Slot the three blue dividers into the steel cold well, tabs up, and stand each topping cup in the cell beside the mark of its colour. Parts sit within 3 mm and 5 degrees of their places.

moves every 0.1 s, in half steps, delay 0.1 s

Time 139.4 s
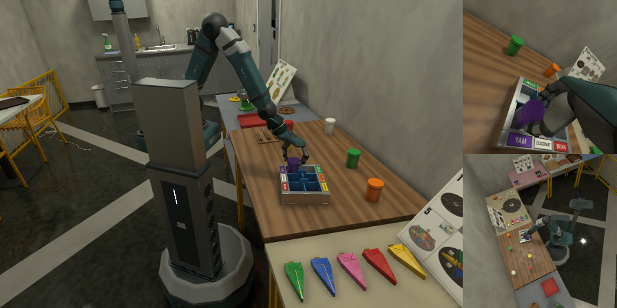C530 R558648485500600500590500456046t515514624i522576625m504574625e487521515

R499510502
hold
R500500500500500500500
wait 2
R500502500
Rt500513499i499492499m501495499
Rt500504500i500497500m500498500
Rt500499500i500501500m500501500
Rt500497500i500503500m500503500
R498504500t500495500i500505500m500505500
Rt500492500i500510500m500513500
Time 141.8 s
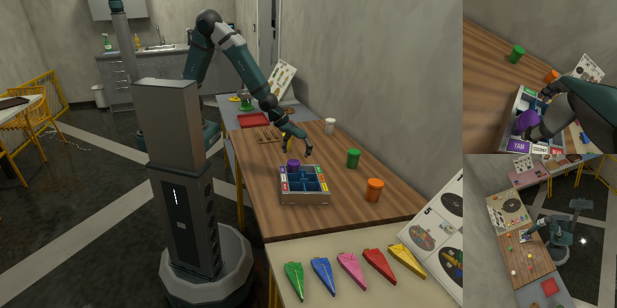C530 R562636492501600500593500463074t515503625i521591626m504591626e481517521

R558500589500476500500
R557500593500476500500
R557498595502478500500
R560500597502478500500
R561500594500478500500
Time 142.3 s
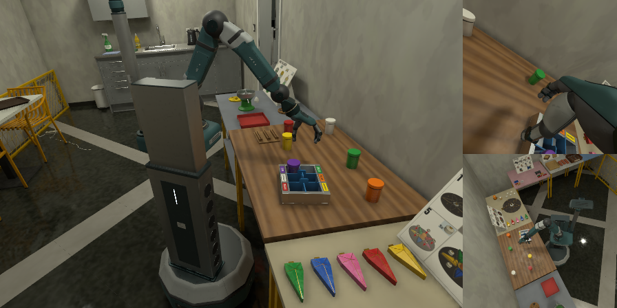C530 R578635514500600500599500484074t515502625i521591626m504591626e489520526

R561500592500480500500
R561500592501482498500
R559500591501482498500
R560500591500482500500
R561500592500484500500
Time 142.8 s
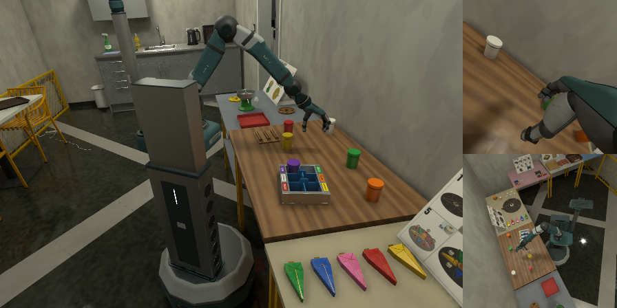C530 R596635540500600499600500504074t515502625i521591626m504591626e500526533

R561500594501484498500
R559500595501484498500
R559500595502486500500
R559500595502486500500
R561500592500486498500
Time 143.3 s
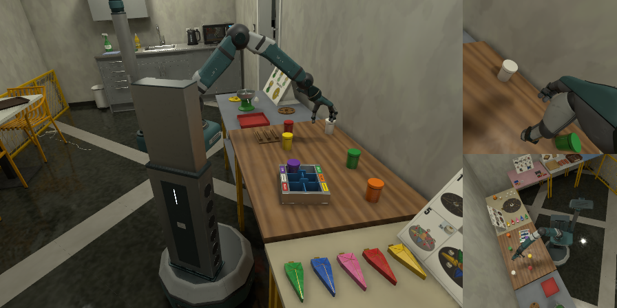C530 R612635565499600500598501518074t515502625i521591626m504591626e511536542

R559498591500488498500
R556500589501488498500
R554504590501490498500
R554514588502490500500
R550526581500490500500
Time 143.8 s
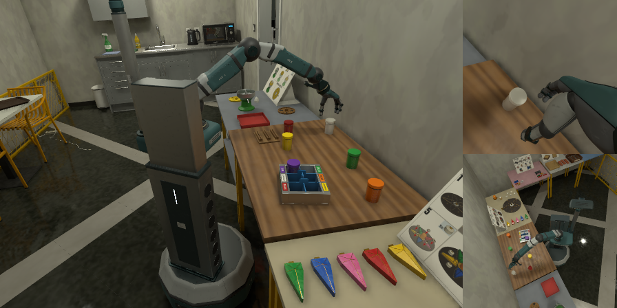C530 R626635586500600500596500528074t515502625i521591626m504591626e522553553

R532540550
R512546518501498498500
R500530502
hold
hold
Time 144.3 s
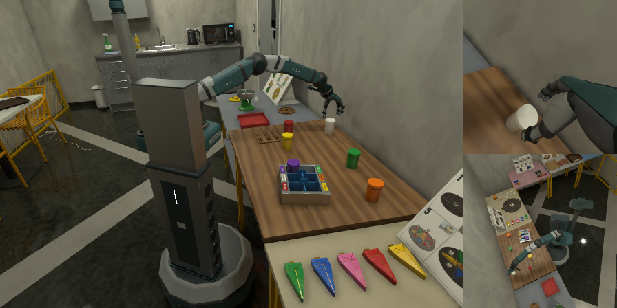C530 R632644595500600500595500531074t515502625i521591626m504591626e526563556

hold
R501508498
R501518498
R501528498
R500530498
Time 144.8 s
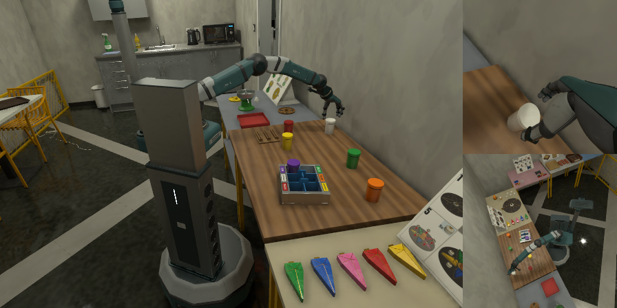C530 R632648595500600500595500531074t515502625i521591626m504591626e527564556

R500526498
R500520500
R500510500
R500502500
hold
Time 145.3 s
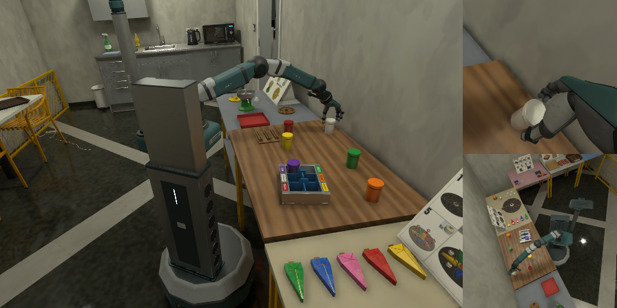C530 R632652594500600500595500531074t515502625i521591626m504591626e528566557

hold
Rt500504500i500496500m500495500
hold
Rt500504500i500496500m500495500
Rt500504500i500496500m500495500
Rt500504500i500496500m500495500
Rt500504500i500496500m500495500
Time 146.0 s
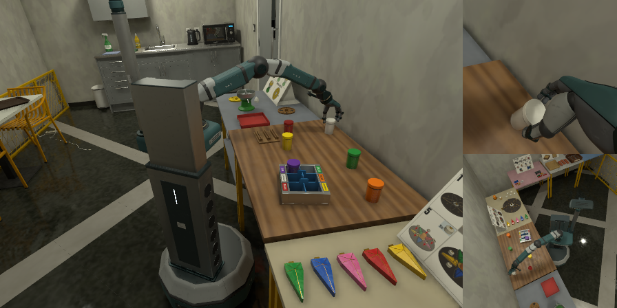C530 R632652594500600500595500531061t515508625i521585626m504583626e528566557

Rt500504500i500496500m500495500
Rt500504500i500495500m500494500
Rt500504500i500495500m500494500
Rt500504500i500495500m500494500
Rt500499500i500495500m500494500
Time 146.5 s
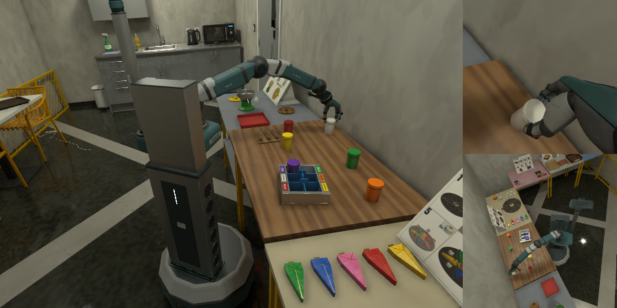C530 R632652594500600500595500531050t515512625i521578626m504576626e528566557

Ri500498500m500500499
Rt500507500i500497500m500498499
Rt501515499i500495499m500497499
Rt501519497i500491498m500495498
Rm500494498
